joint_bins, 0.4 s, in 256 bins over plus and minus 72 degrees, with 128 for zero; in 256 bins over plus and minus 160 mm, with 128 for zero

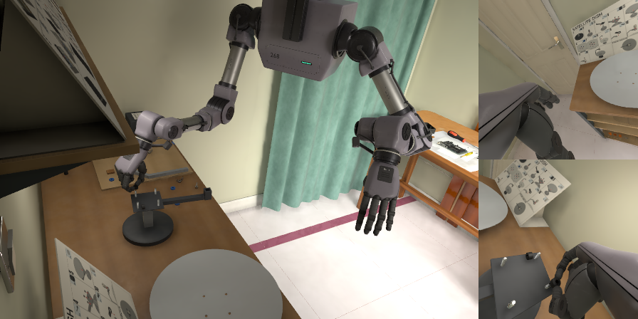R joints 19 0 82 -1 -64 1, 594 -269 151, 0 0 -100, 100 -1 0, 3, tips 15 33 109, 22 58 110, 5 44 68, -11 41 60, -27 39 54. L joints -1 43 124 26 -82 33, 461 420 306, 0 0 -100, -98 -20 0, 96, tips 15 12 123, 26 -105 124, 5 -106 125, -16 -106 122, -40 -102 103. Torso joints 630. Base. Camera 1271 486 857, -76 -42 -50, -52 85 9

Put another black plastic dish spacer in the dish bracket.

128 128 125 128 130 128 0 128 128 128 128 128 128 128 128 128 128 128 128 128 128 128 128 128 128 128 128 128 255 128 128 128 128 128 128 128 128 128 128 128 128 128 128 128 128 128 128 128
